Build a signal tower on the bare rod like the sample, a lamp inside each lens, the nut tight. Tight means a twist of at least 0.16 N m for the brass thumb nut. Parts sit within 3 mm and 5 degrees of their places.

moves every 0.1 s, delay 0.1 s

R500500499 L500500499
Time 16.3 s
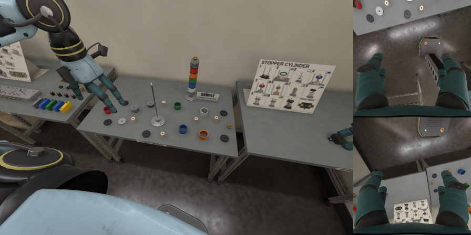C551 R612563280500600500409500541111t519434631i519566631m481566631r481434631e615514204 L443568326500600500591500458112t519566631i519434631m481434631r481566631e386527277

B502503501
B507509505
B515519510
B523528515
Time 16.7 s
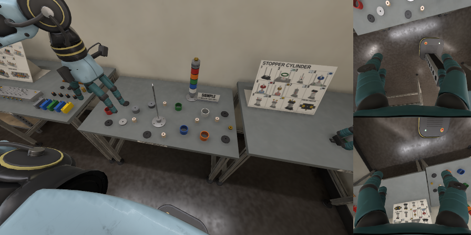C550 R611563283499600500409499541111t519434631i519566631m481566631r481434631e613514209 L441567327499600500591501459112t519566631i519434631m481434631r481566631e384527280

R495499505 L495502505 B529537519
B534543523
B537549526
L499500499 B540552528
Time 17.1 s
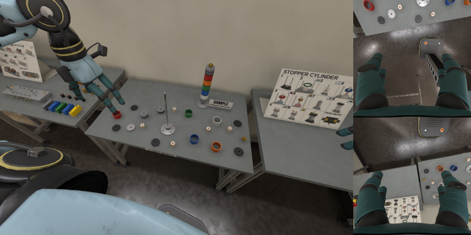C551 R606566289500600500408500539111t519434631i519566631m481566631r481434631e611516213 L436571330500600500592500461112t519566631i519434631m481434631r481566631e381530279

B541554528
B541553528
B539551527
B536547525
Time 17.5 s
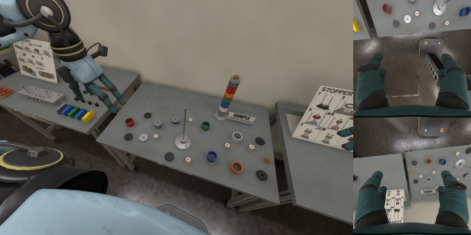C551 R607569282500600500409500542111t519434631i519566631m481566631r481434631e611519201 L438573328500600500591500458112t519566631i519434631m481434631r481566631e383532277

B532541522
B526534518
B520525513
B513516508
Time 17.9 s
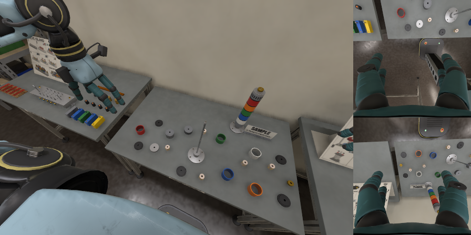C551 R610569278500600499409500541111t519434631i519566631m481566631r481434631e615520198 L441574322500600499591500459112t519566631i519434631m481434631r481566631e386533270

hold
hold
hold
hold
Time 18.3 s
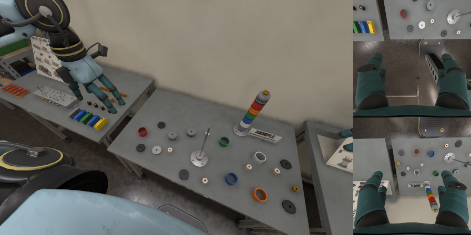C551 R612561282500600500409500541111t519434631i519566631m481566631r481434631e615512207 L443565327500600500591500459112t519566631i519434631m481434631r481566631e386525279

hold
hold
hold
hold
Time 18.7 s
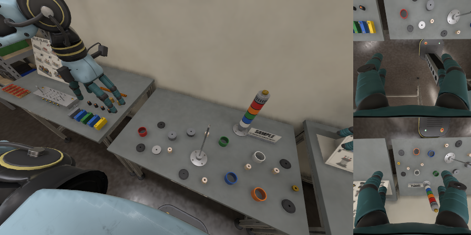C551 R611564285500600500408500540111t519434631i519566631m481566631r481434631e614514208 L441568328500600499591500459112t519566631i519434631m481434631r481566631e385527278

hold
L500500497
R500506499e500505501 L500506499e500506501
R500514500e500514501 L499514500e500515501
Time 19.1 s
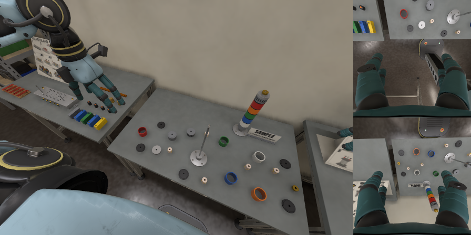C551 R611564284500600500408500540111t519434631i519566631m481566631r481434631e614514209 L441568328500600500591500459112t519566631i519434631m481434631r481566631e385528278

R499523500e500522501 L500523500e500523501
R500528499e500527500 L500528499e500527500
R500528498e500528500 L500528498e500528500
R500523498e500525500 L499523498e500526501
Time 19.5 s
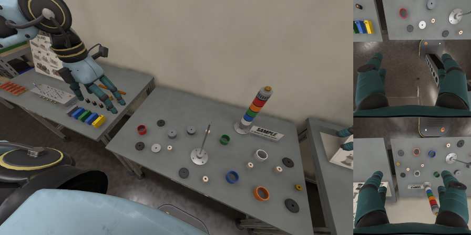C551 R612568280500600500409500541111t519434631i519566631m481566631r481434631e615518204 L443573324500600500591500459112t519566631i519434631m481434631r481566631e386532275

R500514498e500517501 Le500518501
L500506499
hold
R499500499 L500501499
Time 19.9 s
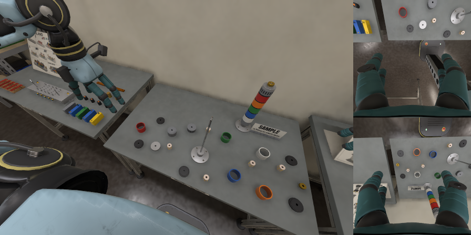C551 R610564281500600500409500541111t519434631i519566631m481566631r481434631e613514205 L441568325500600500591500459112t519566631i519434631m481434631r481566631e384528276

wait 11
L500500499
L506502498499500496500
L518507497496500490500e500503504
L534512496493499482500e500506508
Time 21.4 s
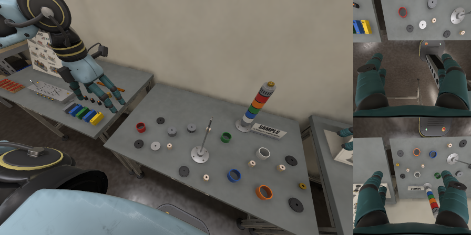C551 R610564281500600500409500541111t519434631i519566631m481566631r481434631e613514205 L442569325502600499591498459112t519566631i519434631m481434631r481566631e384528277

L551516495489497473500e501510513
L567515493485493464500e501514516
L580509493480487456500e501518518
L588500497474480450500e501522520
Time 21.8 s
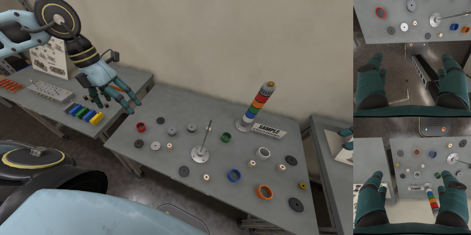C551 R610563281500600500409500541111t519434631i519566631m481566631r481434631e613514205 L460574323532594487587465465112t519566631i519434631m481434631r481566631e385532282

L590490506468471447500e502526521
L584484520461462447500e503529521
L572486539455452450500
L555498558448444456500
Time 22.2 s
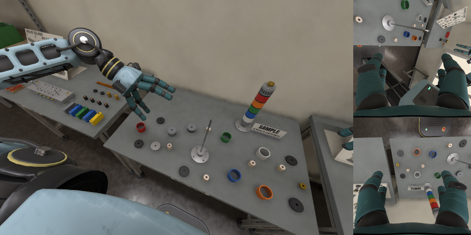C551 R610563281500600500409500541111t519434631i519566631m481566631r481434631e613514205 L490570326582552478556418513112t519566631i519434631m481434631r481566631e386542290

L535519573444439465500
L516540580445437475500
L500559578449438485500
L488574565452442495500
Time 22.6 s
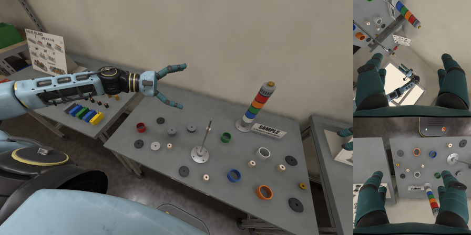C551 R610564281500600500409500541111t519434631i519566631m481566631r481434631e613514204 L502575350597514522492437578112t519566631i519434631m481434631r481566631e388554295

L480587545454447503500
L475595522455454510500
L473597500457461515500
L474592482459469517500e513529506
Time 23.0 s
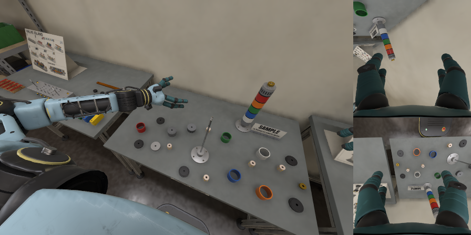C551 R610564281500600500409500541111t519434631i519566631m481566631r481434631e613514204 L496603366571538559444480580112t519566631i519434631m481434631r481566631e392565298

L476580470463476518500e512526504
L480564466469483516500
L484547469476488514500
L489531476484492510500
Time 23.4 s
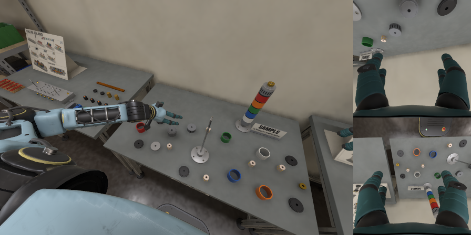C551 R610564281500600500409500541111t519434631i519566631m481566631r481434631e613514204 L488630358546572552426498567112t519566631i519434631m481434631r481566631e395572299

L494517485490496507500
L497506493
hold
L499500499500500500500
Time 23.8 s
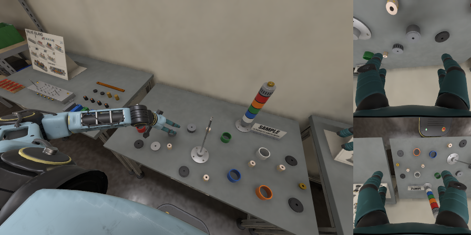C551 R610564281500600500409500541111t519434631i519566631m481566631r481434631e613514204 L486636353537581546423500563112t519566631i519434631m481434631r481566631e396574299

hold
hold
L501503500t500493500i500507500m500507500r500493500
L502509502t500488500i500512500m500512500r500488500
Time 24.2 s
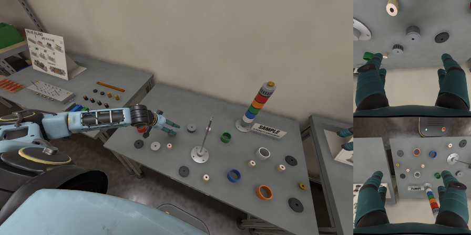C551 R610564281500600500409500541111t519434631i519566631m481566631r481434631e613514204 L486636353537581546423500563112t519566631i519434631m481434631r481566631e396574299

L505517504t500489500i500512500m500512500r500488500
L506524507t500489500i500511500m500511500r500489500
L507527508t500495500i500503500m500503500r500497500
L507528509t500493500i500511501m500511501r500489501
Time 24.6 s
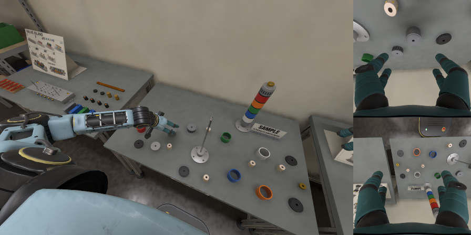C551 R610564281500600500409500541111t519434631i519566631m481566631r481434631e613514205 L487642355537581545423500564087t519551631i519448631m481448631r481552631e400579300

L508528509t500497500i500504500m500504500r500496500
L508528509t500497499
L507523507t500496500i500504500m500504500r500497500
L505517505t500486500i500520499m500520499r500481499
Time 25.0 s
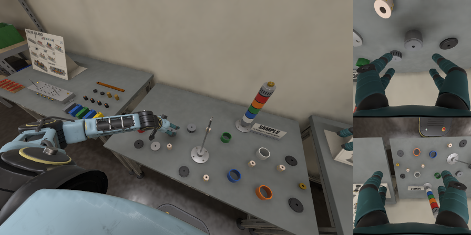C551 R610564281500600500409500541111t519434631i519566631m481566631r481434631e613514204 L490652358538581545423500564077t519546631i519453632m481453632r481547632e405585301

L503509502t500496500i500505500m500505500r500495500
L501504500t500504500i500496499m500496499r500504499
hold
hold
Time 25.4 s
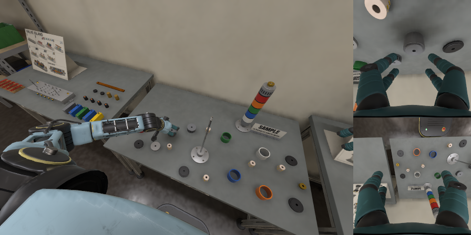C551 R610564281500600500409500541111t519434631i519566631m481566631r481434631e613514204 L491655359538581546423500564068t519543631i519459631m481459631r481542631e406587301

hold
Lr500501500
hold
hold
L499499499
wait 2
L500502501501499499500
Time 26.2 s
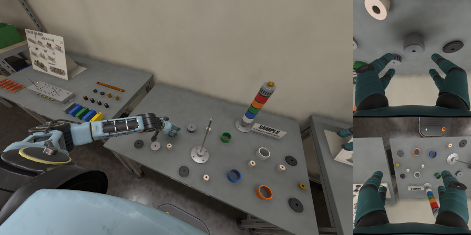C551 R610564281500600500409500541111t519434631i519566631m481566631r481434631e613514204 L491655359537581546423500563075t519546631i519454631m481454631r481546631e406587301

L502506503502499498500
L503512506504500497500
L505516509505500496500
L504520509506500496500
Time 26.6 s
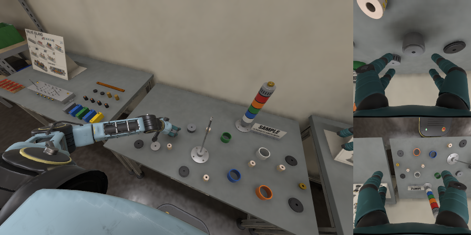C551 R610564281500600500409500541111t519434631i519566631m481566631r481434631e613514204 L492658361539578548423500563075t519546631i519454631m481454631r481546631e407589300

L504521508505500496500
L502519505
L500515502
L499509500
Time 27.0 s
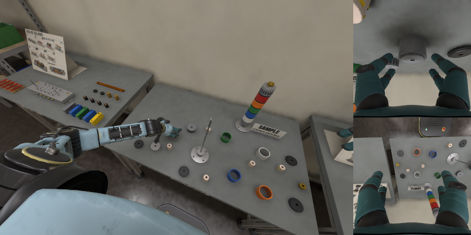C551 R610564281500600500409500541111t519434631i519566631m481566631r481434631e613514204 L493665364542575552423500563075t519546631i519454631m481454631r481546631e410593299

hold
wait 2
L501499500
L502499500
hold
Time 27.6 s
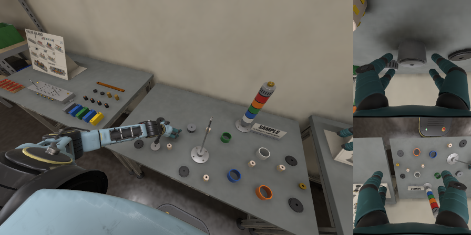C551 R610564281500600500409500541111t519434631i519566631m481566631r481434631e613514204 L493666364542575552423500563075t519546631i519454631m481454631r481546631e411594298

hold
hold
Lt500495500i500506500m500506500r500494500
Lt500489500i500512500m500512500r500488500
Lt500489500i500512500m500512500r500488500
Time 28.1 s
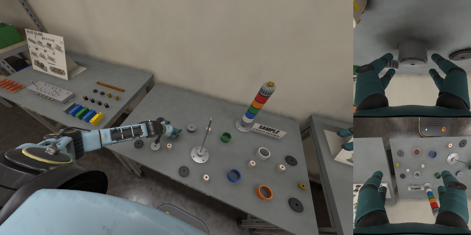C551 R610564281500600500409500541111t519434631i519566631m481566631r481434631e613514204 L494666364542575552423500563070t519543631i519457631m481457631r481544631e411594298

Lt500497500i500506500m500506500r500494500
Lt500488498i500519497m500519497r500481497
Lt500495499i500507499m500507499r500493499
Lt500489498i500515497m500514497r500486497
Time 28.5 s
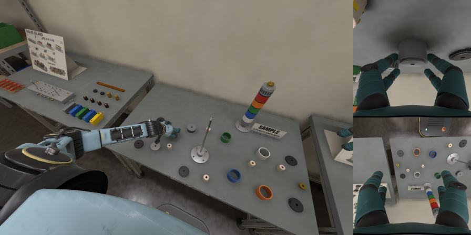C551 R610564281500600500409500541111t519434631i519566631m481566631r481434631e613514204 L494666364542575552423500563051t519535631i519468631m481468631r481532631e411594298

Lt500492499i500511498m500505499r500495499
Lt500495499i500508499m500501500r500499500
Lt500497500i500505499m500495501r500505501
Lt500498500i500503500m500493502r500507502
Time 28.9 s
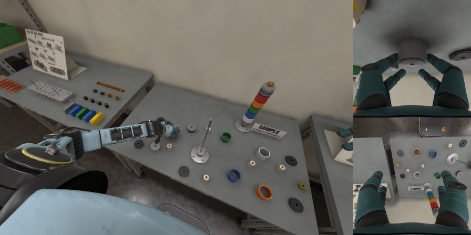C551 R610564281500600500409500541111t519434631i519566631m481566631r481434631e613514204 L494666364542575552423500563049t519533631i519468631m481478629r481523629e411594298

Lt500499500i500502500m500493501r500507501
Li500501500m500494501r500506501
Lt500499500
Li500501500m500497500r500503500
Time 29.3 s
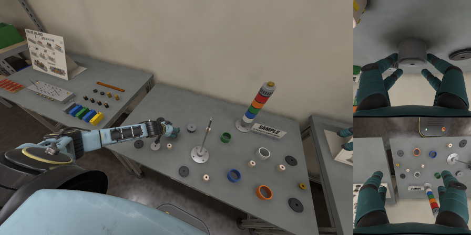C551 R610564281500600500409500541111t519434631i519566631m481566631r481434631e613514204 L494666364542575552423500563051t519534631i519467631m481471630r481529631e411594298

Lt500500501i500501500m500497500
Lr500502500
Lt500484500i500509500
Lt500488502i500509501
Lt500489502
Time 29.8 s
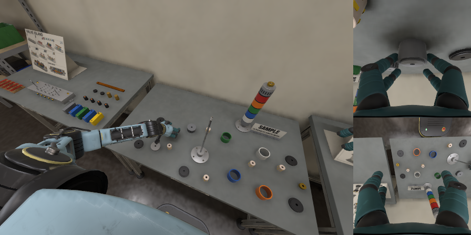C551 R610564281500600500409500541111t519434631i519566631m481566631r481434631e613514204 L494666364542575552423500563049t519531632i519466632m481467631r481533631e411594298

Lt500489502
Lt500485500
Lt500486499
Li500513498
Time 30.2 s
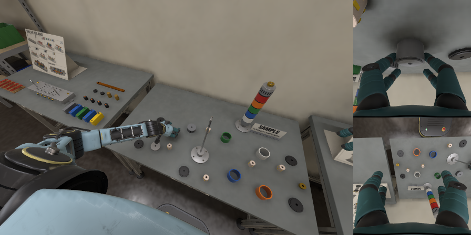C551 R610564281500600500409500541111t519434631i519566631m481566631r481434631e613514205 L494666364542574552423500563048t518527636i519463633m481467631r481533631e411594299

hold
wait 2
L500499499
L500496499
L500492499
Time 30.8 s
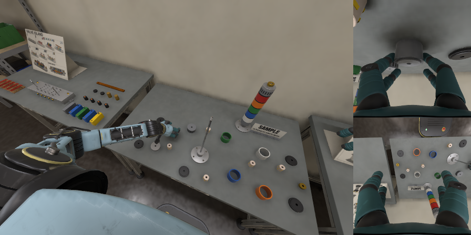C551 R610564281500600500409500541111t519434631i519566631m481566631r481434631e613514205 L494666364542575552423500563048t518526636i519461633m481467631r481533631e411594299

L500487499
L500484499
L500484499
L500486500
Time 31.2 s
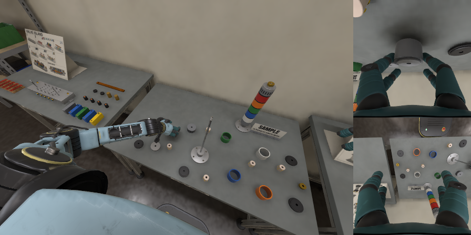C551 R610564280500600500409500541111t519434631i519566631m481566631r481434631e613514204 L494661364542575552422500563048t518526636i519461633m481467631r481533631e409592299

L500489500
hold
L499497500
hold
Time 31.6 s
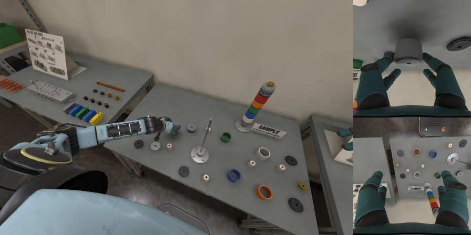C551 R610564281500600500409500541111t519434631i519566631m481566631r481434631e613514204 L494658364542575552423500563048t518526636i519461633m481467631r481533631e409591299

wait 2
L500494499
L500488499
L500477500
L501468500
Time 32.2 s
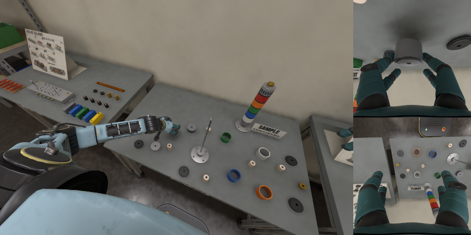C551 R610564281500600500409500541111t519434631i519566631m481566631r481434631e613514204 L494657364542575552422500563048t518526636i519461633m481467631r481533631e408590300

L503459498500502500500
L505454495500504500500
L508452492500506500500
L510451490501508500500
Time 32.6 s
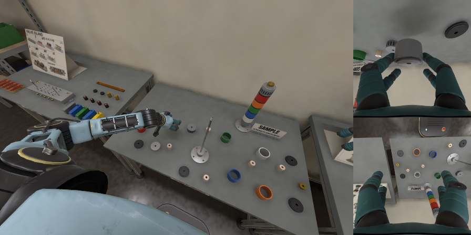C551 R610564281500600500409500541111t519434631i519566631m481566631r481434631e613514204 L495645364543575551423500564048t518526636i519461633m481467631r481533631e405585301

L513452488501509500500
L513453487500509500500
L513453486500509500500
L513453486500509500500
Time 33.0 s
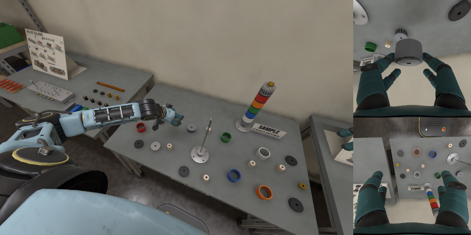C551 R610564281500600500409500541111t519434631i519566631m481566631r481434631e613514204 L499627360548574547430499572048t518525636i519461633m481467631r481533631e403578304

L514453486500509500500
L514453486500508500500
L515454486500508500500
L515454486500509500500
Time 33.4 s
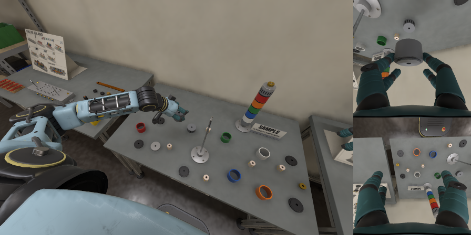C551 R610564281500600500409500541111t519434631i519566631m481566631r481434631e613514204 L504612355551574543437499578048t518525636i519461633m481467631r481533631e403574307

L515454486500509500500
L514453486500509500500
L514454485500508500500
L514454486500508500500
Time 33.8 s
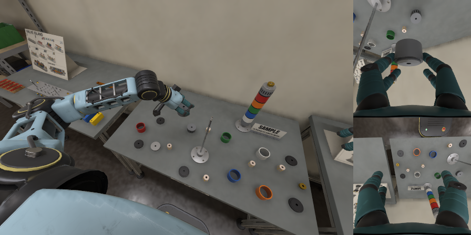C551 R610564281500600500409500541111t519434631i519566631m481566631r481434631e613514204 L508599351555575538444499583048t518525636i519461633m481467631r481533631e406572310

L515456484500508500500
L517458483500509500500
L522465478500509500500
L528472473500508500500
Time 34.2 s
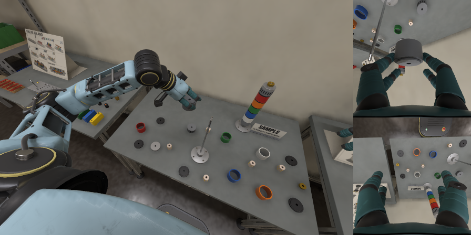C551 R610564281500600500409500541111t519434631i519566631m481566631r481434631e613514204 L514583345558575532453498588048t518525636i519461633m481467631r481533631e413570316

L532483468500506500500
L534492466
L533498468
L530502471
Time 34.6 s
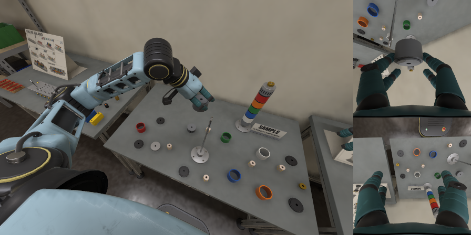C551 R610564281500600500409500541111t519434631i519566631m481566631r481434631e613514204 L525577335560575528459498591048t518525636i519461633m481467631r481533631e425570321

L521506479500501499500
L512508487
L504507494
hold
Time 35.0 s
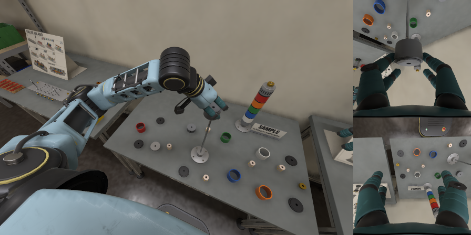C552 R609568279500600500408500540111t519434631i519566631m481566631r481434631e613519203 L531583327560575529459498591048t518525636i519461633m481467631r481533631e429576319

hold
hold
hold
L499500499
L499501499
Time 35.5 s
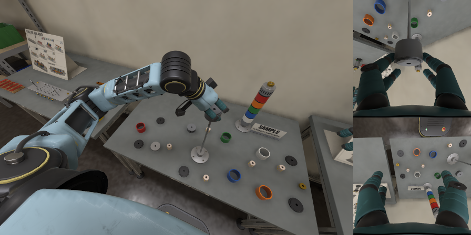C552 R610568279500600500408500540111t519434631i519566631m481566631r481434631e613519203 L531584326560575528459499591048t518525636i519461633m481467631r481533631e430577319

L499502499
L499502500
L500503500
L500504500
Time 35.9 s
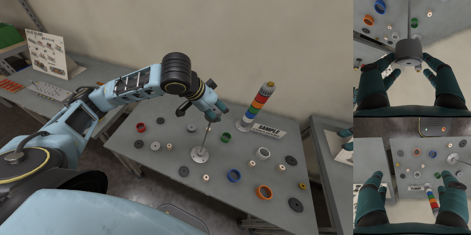C552 R609568279500600500408500540111t519434631i519566631m481566631r481434631e613519203 L531585327560575528459499591048t518525636i519461633m481467631r481533631e429577319

L499506499
L499507499
L498507499
L499507499
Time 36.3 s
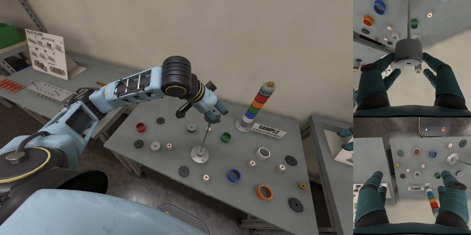C552 R609568279500600500408500540111t519434631i519566631m481566631r481434631e613519203 L531587327560575528459499591048t518525636i519461633m481467631r481533631e429578318

L499506499
L499507499
L499507499
L499508499
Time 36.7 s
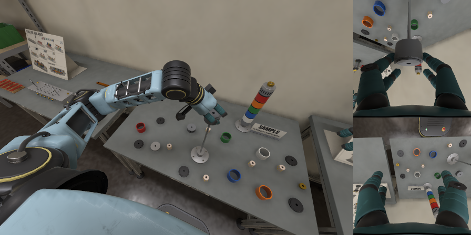C551 R610564281500600500409500541111t519434631i519566631m481566631r481434631e613514204 L532586329561575528460499592048t518525636i519461633m481467631r481533631e429575321

L499507499
L499507499
L499507499
L499507499
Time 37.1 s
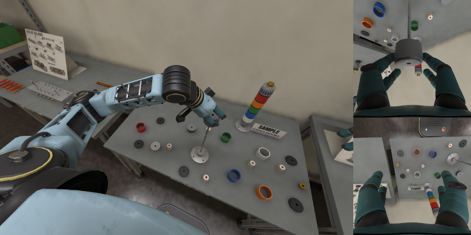C551 R610564281500600500409500541111t519434631i519566631m481566631r481434631e613514204 L533588329561575528460499592048t518525636i519461633m481467631r481533631e428576320

L499507499
L499507499
L499507500
L499507500
